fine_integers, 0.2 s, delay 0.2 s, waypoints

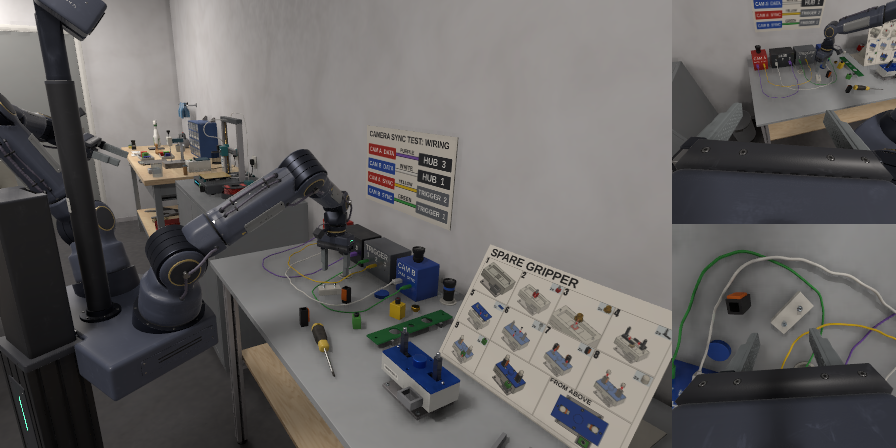R 583 -253 942, 0 0 -100, -9 100 0, 66. L 251 341 1284, 69 -58 -43, -66 -75 -5, 110. Base. Camera -452 -1004 1497, 77 56 -30, 59 -81 0
58300,-25345,94186,1338,-31368,-54,6617,25063,34077,128375,22432,-8867,14394,11000,0,0,0

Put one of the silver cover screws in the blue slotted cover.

58300,-25345,93186,1383,-31373,-68,2617,25079,34065,128384,22425,-8872,14405,11000,-1,6,2
